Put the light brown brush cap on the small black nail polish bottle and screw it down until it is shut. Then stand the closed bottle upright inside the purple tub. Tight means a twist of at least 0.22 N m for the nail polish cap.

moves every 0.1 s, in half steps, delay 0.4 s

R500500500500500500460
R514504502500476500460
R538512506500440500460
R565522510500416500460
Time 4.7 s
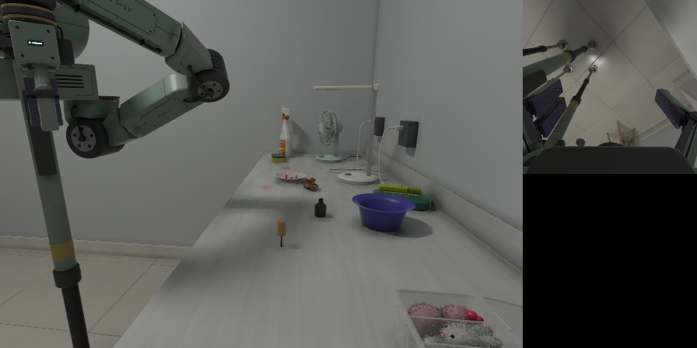C513 R413509366500600500560500420120e467484430

R589530512500406500460
R603534514500406500460e505500582
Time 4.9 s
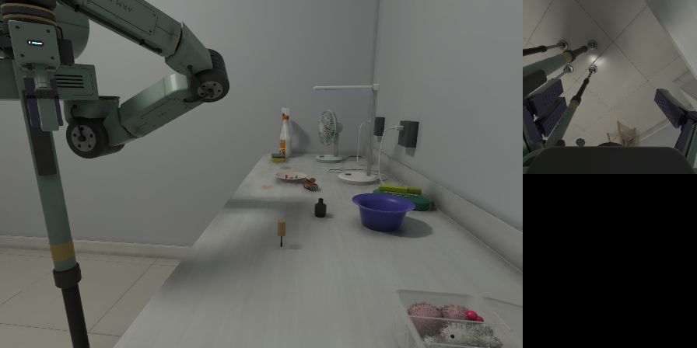C513 R413510366500600500562500421117e467484430

R607534517500408500460e502504575
R605534517500410500461
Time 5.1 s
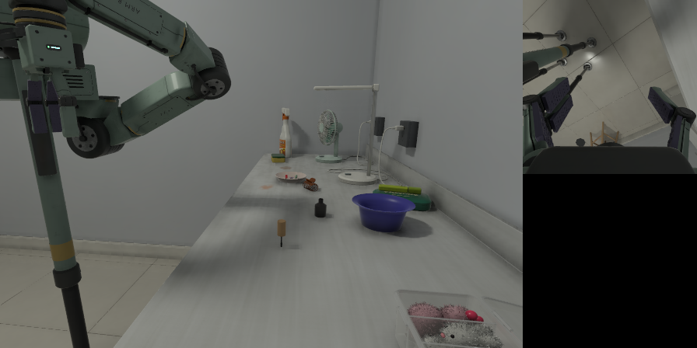C513 R418511367500600500580500440102e467482434

R605534517500410498500
R607534515500408498500
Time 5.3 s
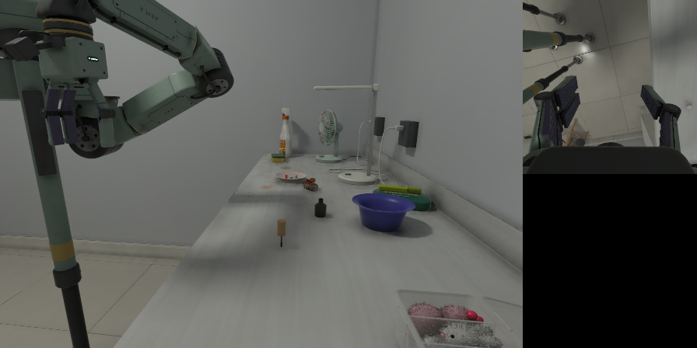C513 R428515368500600500596500472083e467480443

R609534515498406498500e502514539
R605534517498408498500e510530526
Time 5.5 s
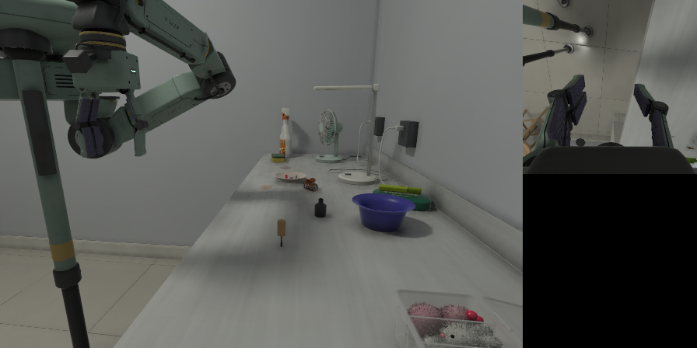C513 R440519370499600500600501505065e467481451

R609536517500406498500e507522521
R607536515500408498500
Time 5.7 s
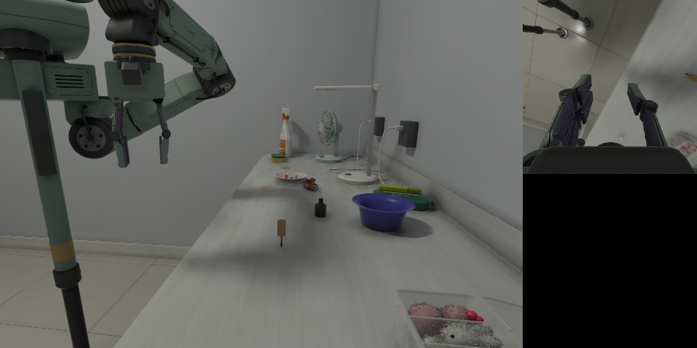C513 R451522372499600501592500538047e467480457

R605534515500408498500
R605536515500408498500
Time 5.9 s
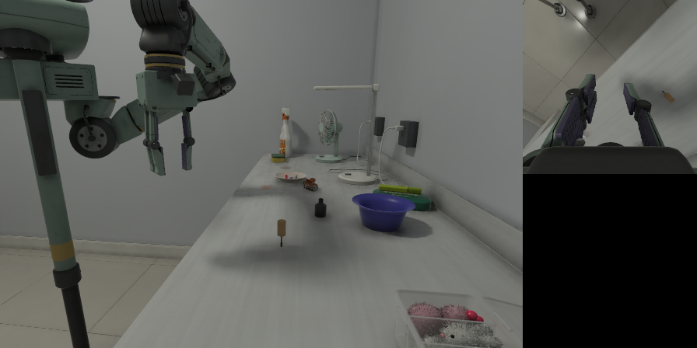C513 R462526374499600500575501567040e466481462

R605540515500408498500e512530498
R593544513500408498500e519544495
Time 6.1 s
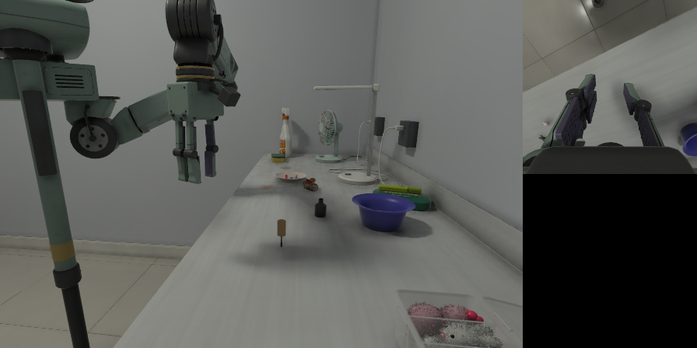C513 R474530376499600500548500588040e467484464

R583552511500406498500e513530492
R562546508500406498500
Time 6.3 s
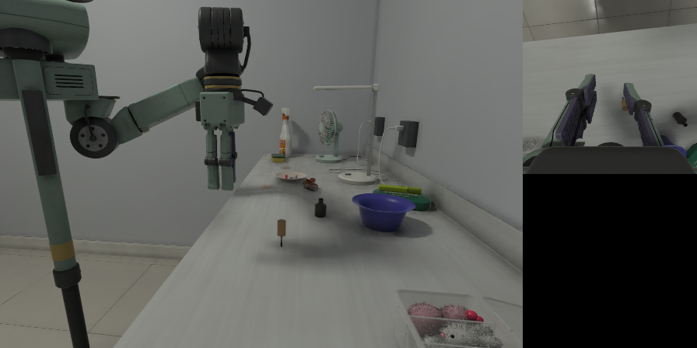C513 R485534378499600500515500599040e467484465

R538534502498410498500
R522522500498430498500
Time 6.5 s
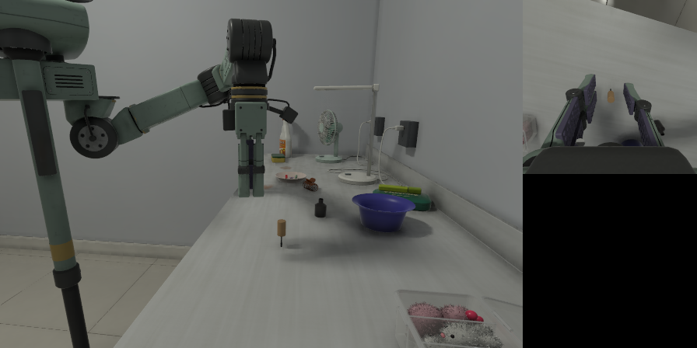C513 R496538379499600500482499598040e468486465

R508510499500466498500
hold
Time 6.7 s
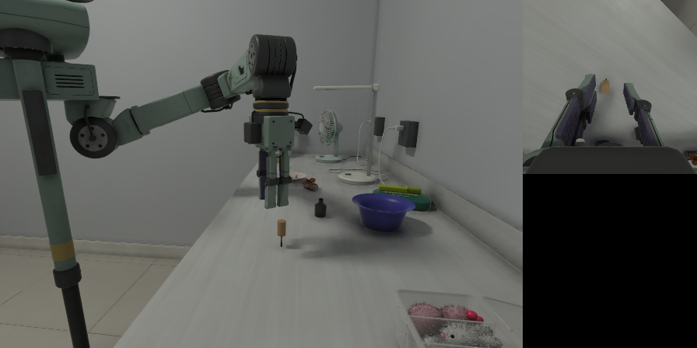C513 R504543381499600501449499586040e470490464

hold
R500502498500502500489
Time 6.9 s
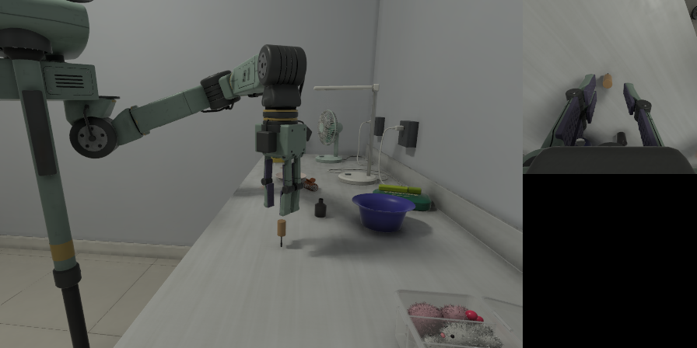C513 R508547381500600500425500566040e470490463

R500518500
R502536500
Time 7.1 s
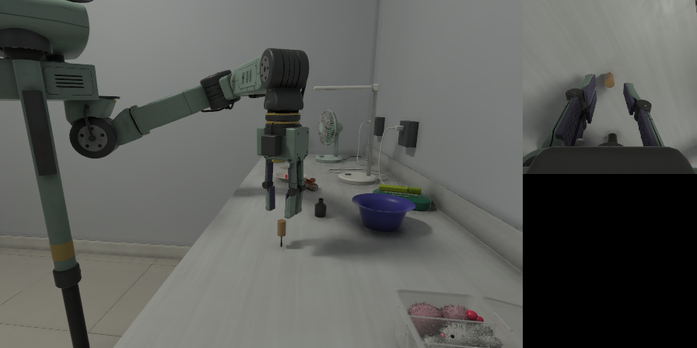C513 R508547381500600500420500559040e470490463

R502544500
R500544500
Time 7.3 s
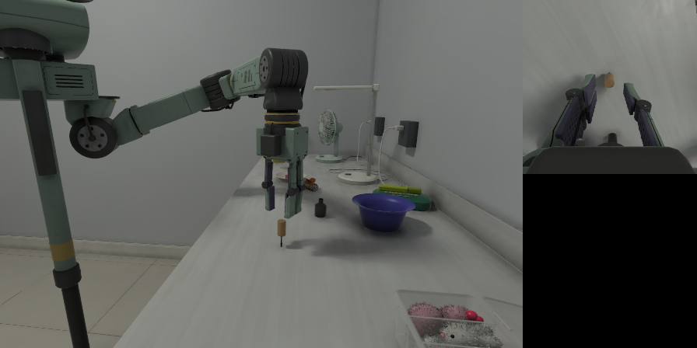C513 R508547381500600500420500560040e470490463

R498534500
R500524500
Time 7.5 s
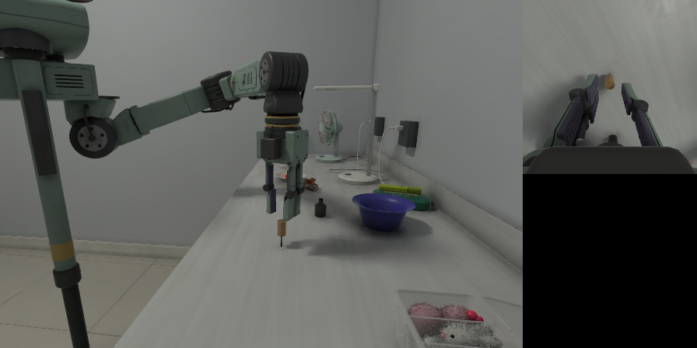C513 R508550381500600500420500560030e470490463

R500512500
hold
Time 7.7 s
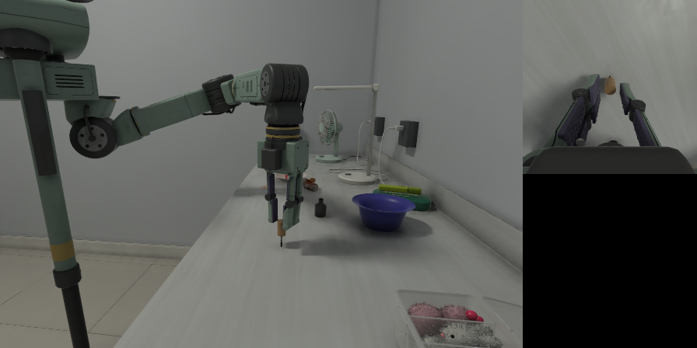C513 R508554381500600501420500560029e471492463

hold
R500498500498500500471
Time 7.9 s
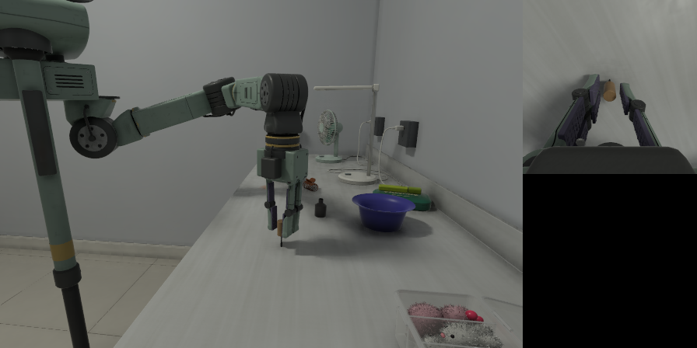C513 R508558381500600501420500560029e471494463

hold
hold
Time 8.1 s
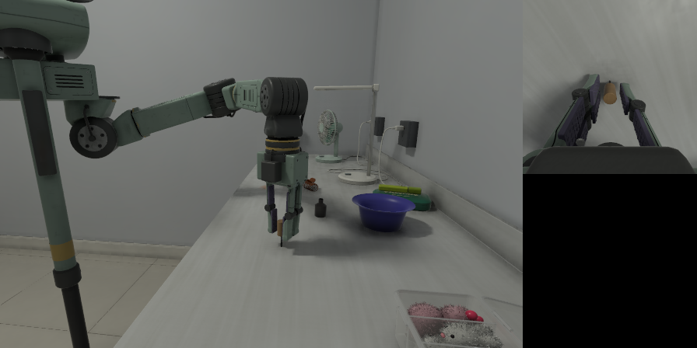C513 R508559381500600500420500560029e471495463

hold
hold
hold
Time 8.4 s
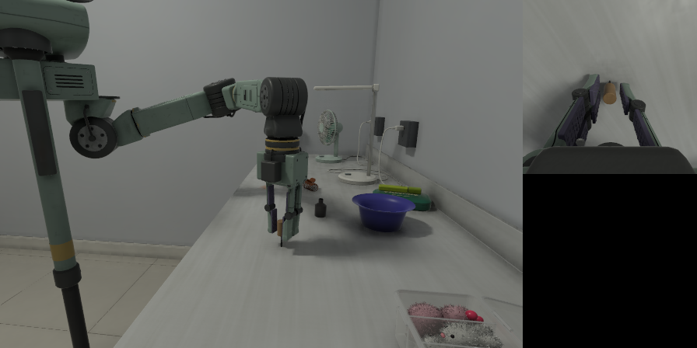C513 R508559381500600500420500560029e471495464

hold
hold
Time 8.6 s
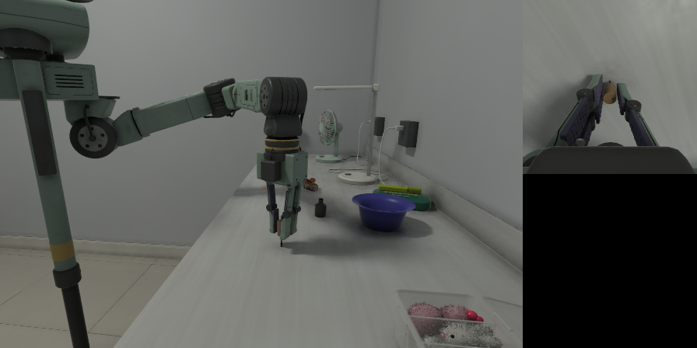C513 R508559381500600500420500560016e471495464

hold
hold
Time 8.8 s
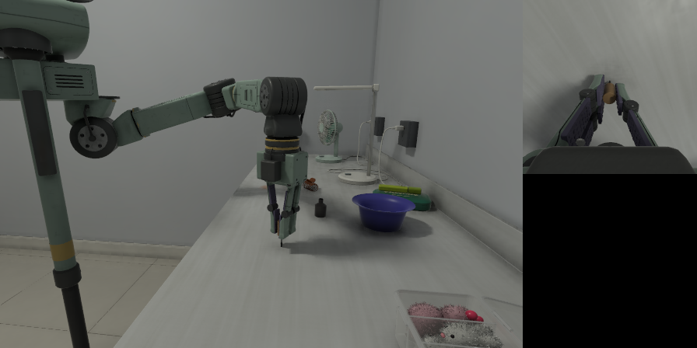C513 R508559381500600500420500560015e471495464

R500482500500484500500
R502462500500470500500
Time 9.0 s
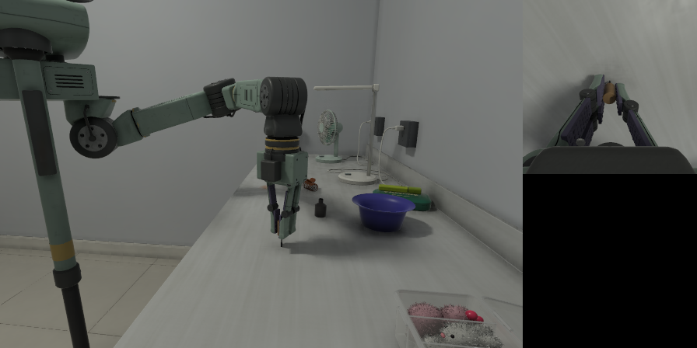C513 R508559381500600500420500560015e471495464

R503438505500464500500
R508426513502464500500
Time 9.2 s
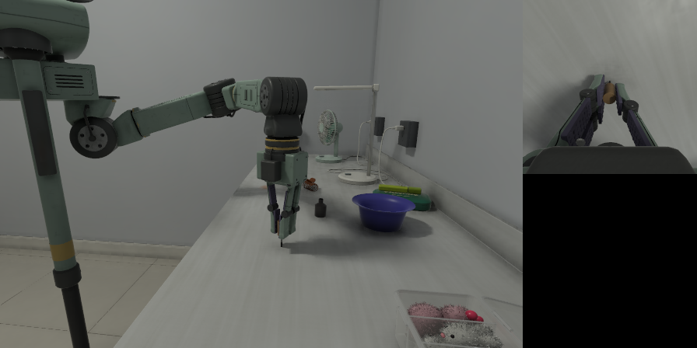C513 R508559381500600500420500560015e471495464

R525438536502464500500
R541460559500464500500
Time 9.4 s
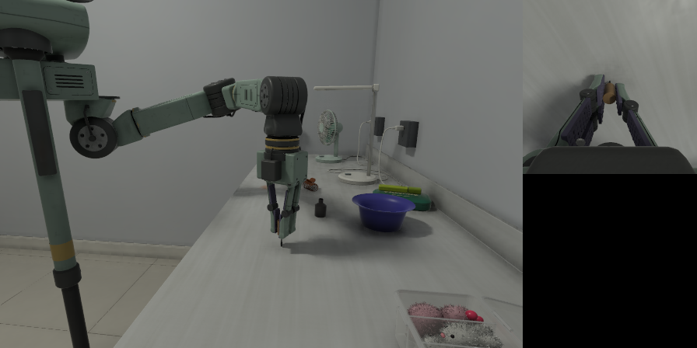C513 R508557381500600500418500557015e471494464

R551484573500464502500
R553498575500464500500
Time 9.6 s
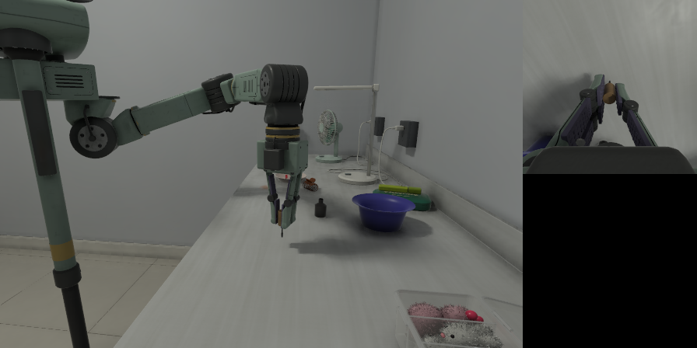C513 R508551381500600499411500545015e470490464

R553504575500464500500
R554504580500464500500
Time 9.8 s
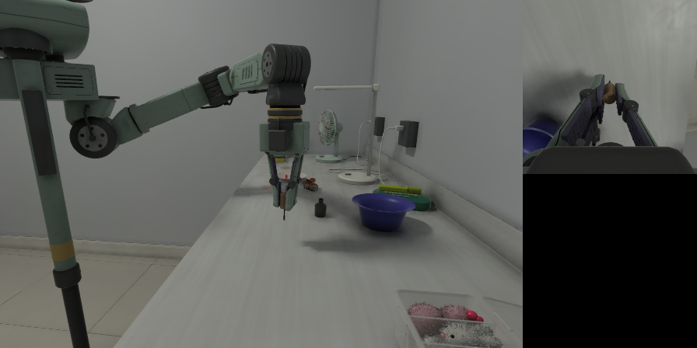C513 R510544385500600500406500533015e468486464

R552504579500464500500
R549504573502464498500
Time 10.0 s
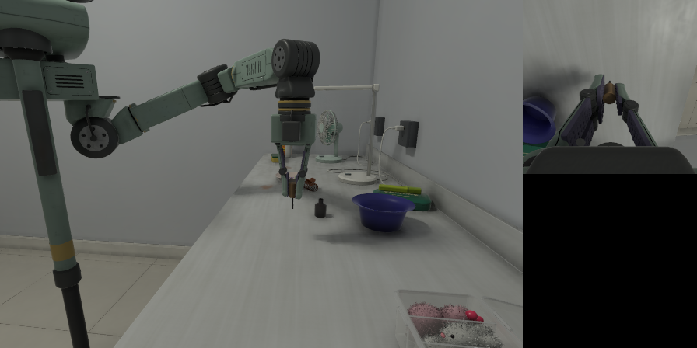C513 R516542393500600500402500520015e467485468

R544504566502464498500
R538502555500466498500
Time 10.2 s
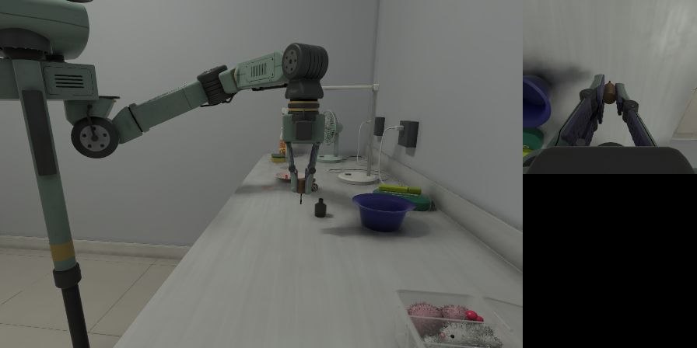C513 R521542400500600500400500507014e466486472

R528502541500466500500
R520502527500466500500
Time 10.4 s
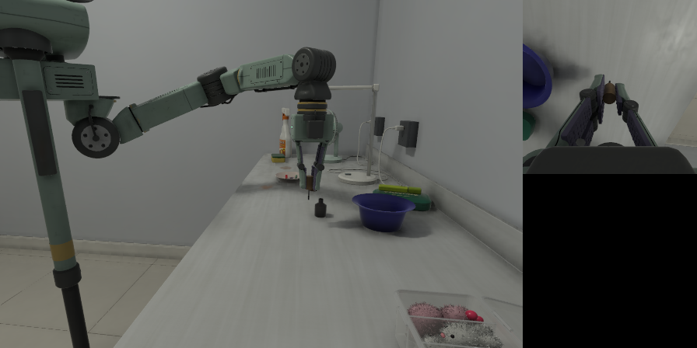C513 R527543409499600499400499494014e465486475

R510502512500478500500
R503500505
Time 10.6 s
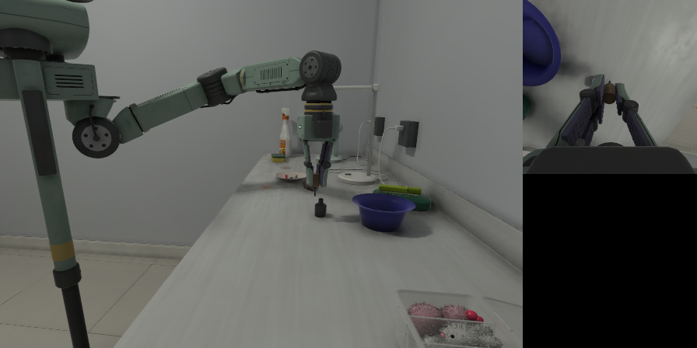C513 R532543416500600500402500480014e465486477

hold
hold
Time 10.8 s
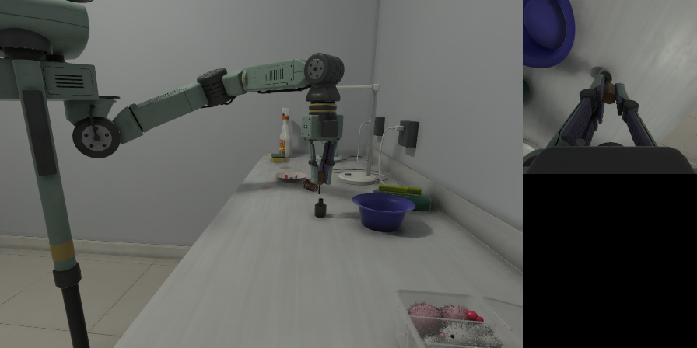C513 R535543421500600500405500468014e465487477

R500510500500498500500
R500520502500496500500e503514507
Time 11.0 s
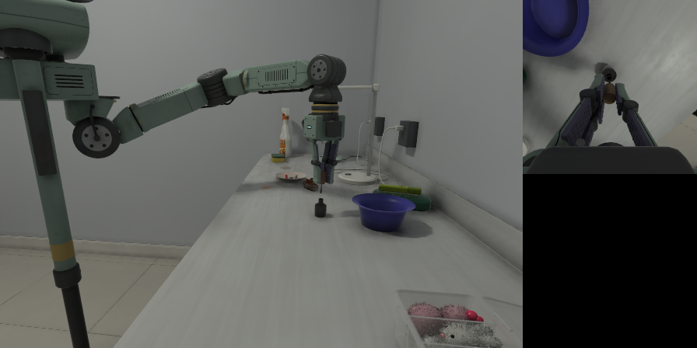C513 R536543423500600500409500459014e465487478

R500530502500496500500
R500532500500496500500
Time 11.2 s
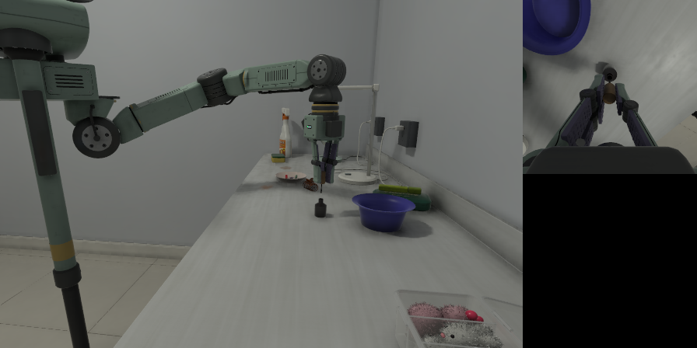C513 R536543423500600500409500459014e465487478

R500530500500496500500
R500528500500496500500
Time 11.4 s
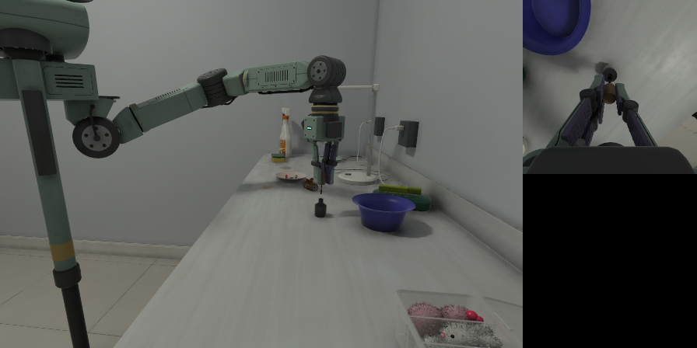C513 R536545423500600500409500458014e465487478

R500522500500494500500
R500518500500494500500
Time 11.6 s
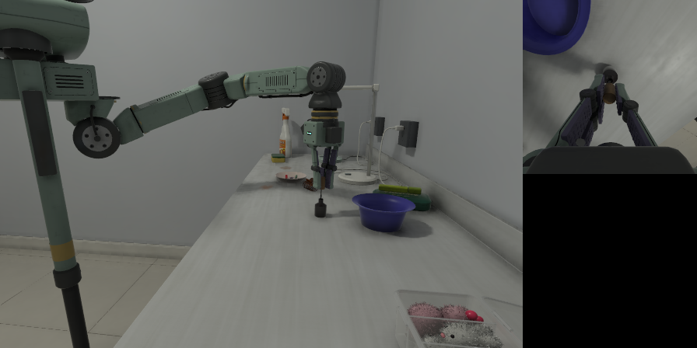C513 R536548423500600500410500457014e465489479

R500514500500496500500
R500512500500496500500
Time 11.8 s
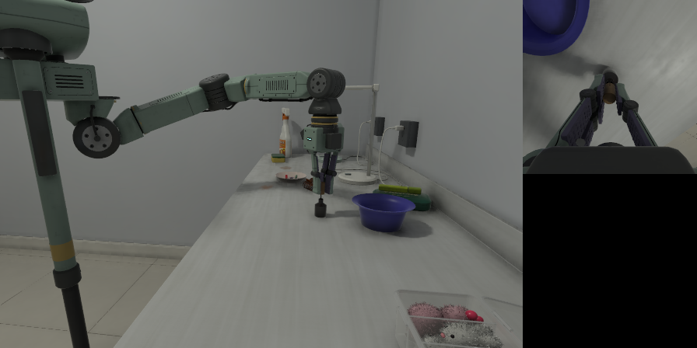C513 R536551423500600500410500456014e465490479

R500512500
R500512500
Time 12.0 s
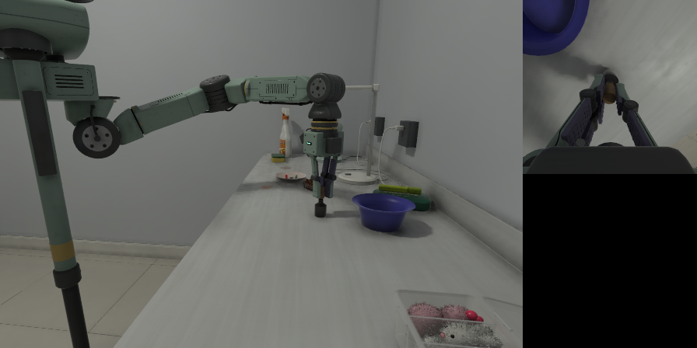C513 R536553423500600500411500453014e466491479

R500514500500500500500
hold
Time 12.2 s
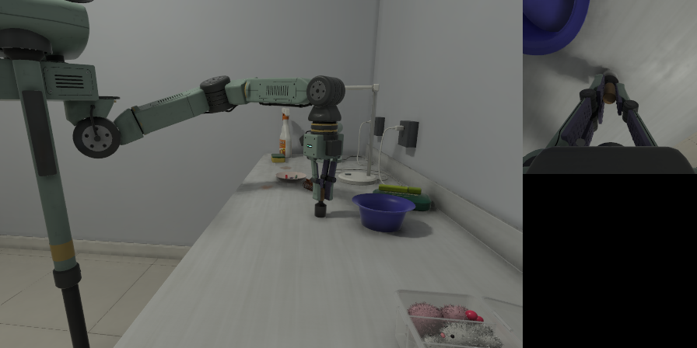C513 R536555423500600500412500452014e466492479

hold
R500514500500544500500
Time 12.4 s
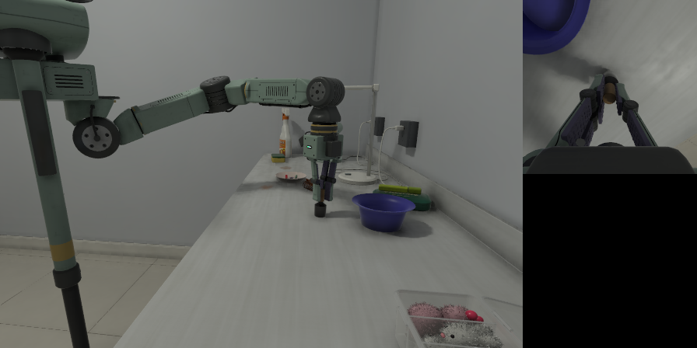C513 R536555423500600500413500452014e466492479

R500514500500590500500
R502516500500610502500
R502516500500614502500
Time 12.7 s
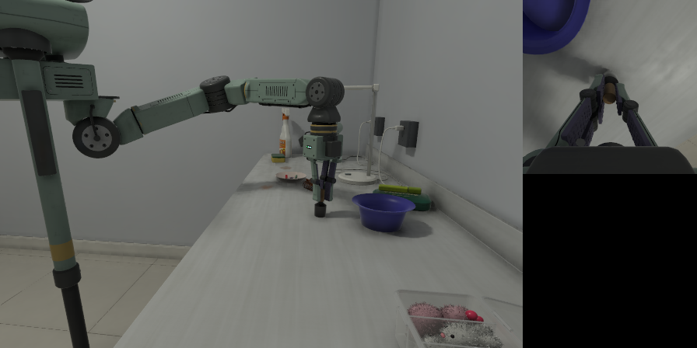C513 R536555423500600500413500451014e466492480

R502516500500614500500
R500516500500614500500
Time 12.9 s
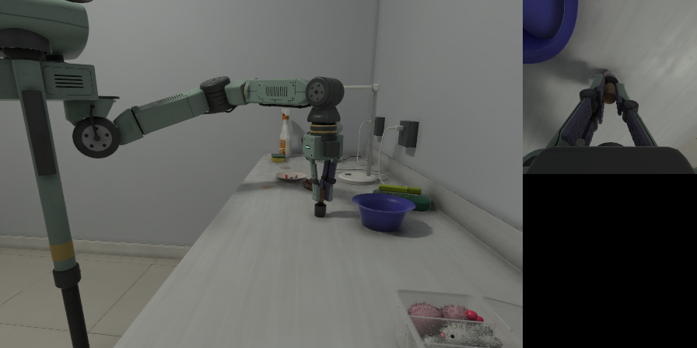C513 R536555423501600500404501471014e466492480

R502516500500612500500
R502516500500612500500
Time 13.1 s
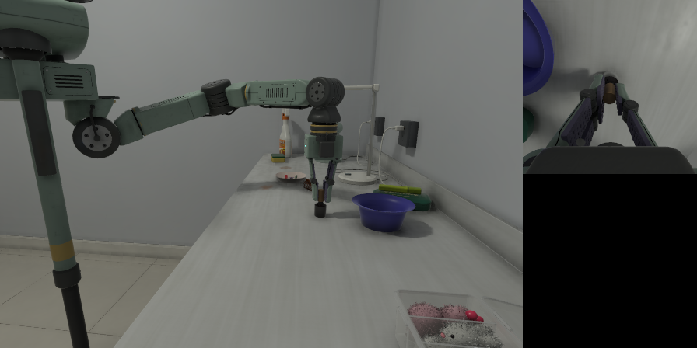C513 R536555423500600500401500510014e466494480

R502516500500612500500
R502516500500612500500
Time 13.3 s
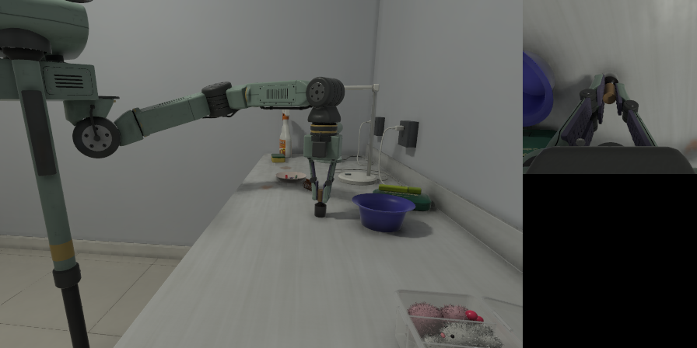C513 R536555423500600500413500550014e467496481

R502516500500612500500
R502516500500614500500
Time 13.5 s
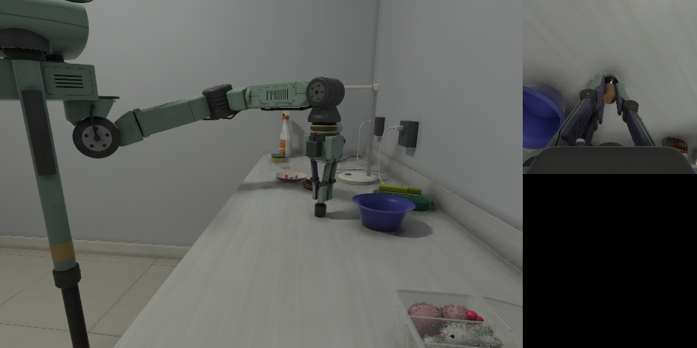C513 R536555423500600500440500580014e467497481

R502516500500612500500
R500516498500614500500
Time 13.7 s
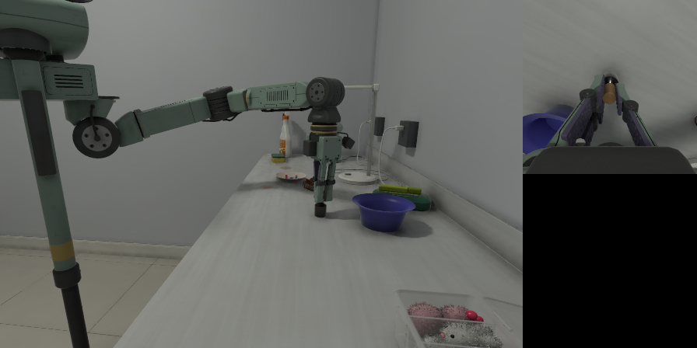C513 R536555423500600500475500597014e467499481

R500516498500612500500
R500516498500614500500
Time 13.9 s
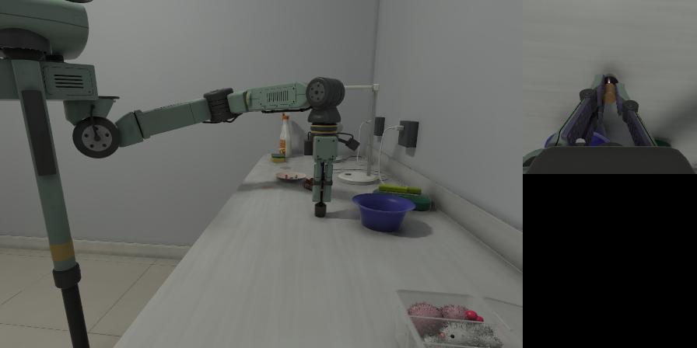C513 R536555423500600500516500599014e468500481

R500516498498612502500
R500516498500612502500
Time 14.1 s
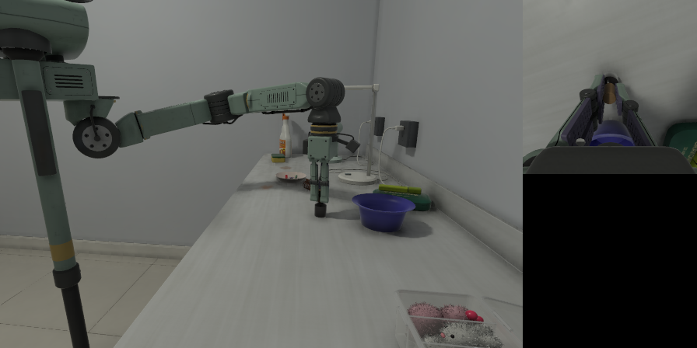C513 R536555423500600500553500585014e468501481

R500516498500614502500
R500516498500614500500
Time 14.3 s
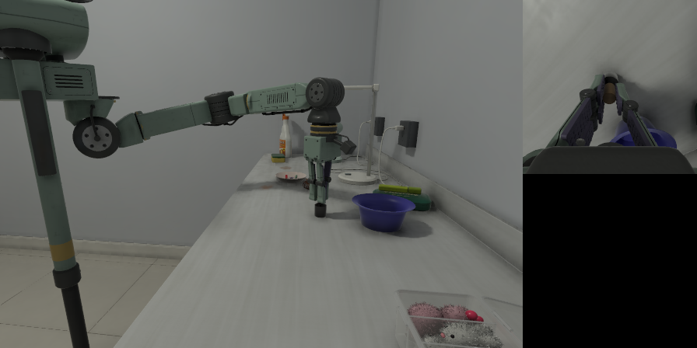C513 R536555423500600501583499556014e468502482

R498516500498614502500
R498516500500612502500
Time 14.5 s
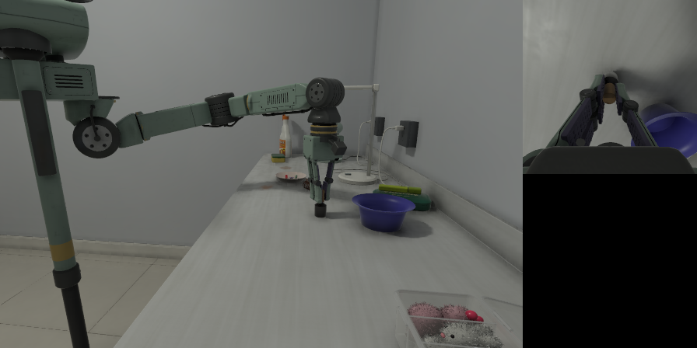C513 R536555423500600500598500519014e468503482

R498516500500614502500
R498516500500612502500
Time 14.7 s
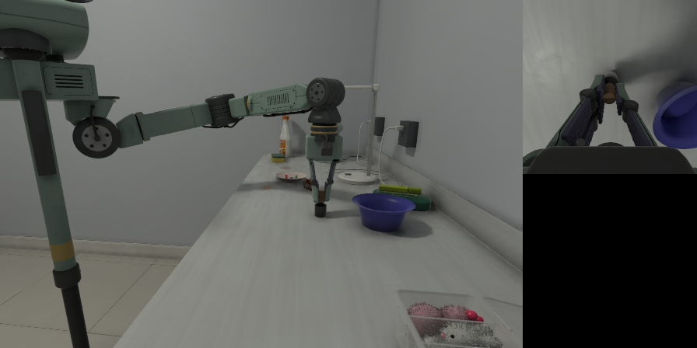C513 R536555423500600501598500478014e468504481

R498514500500612502500
R498512500500612502500
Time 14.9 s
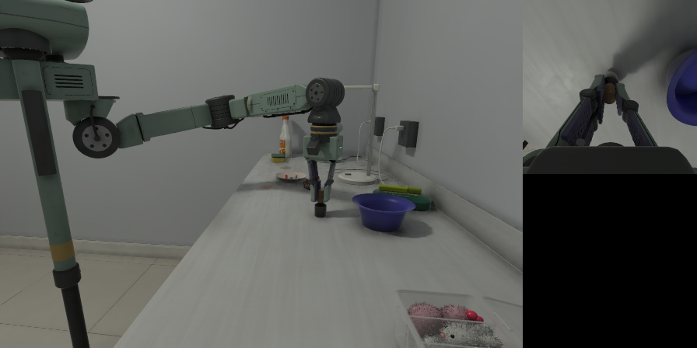C513 R536555423501600500581500441014e469505482

R498510500502614502500
R500508500502606502500
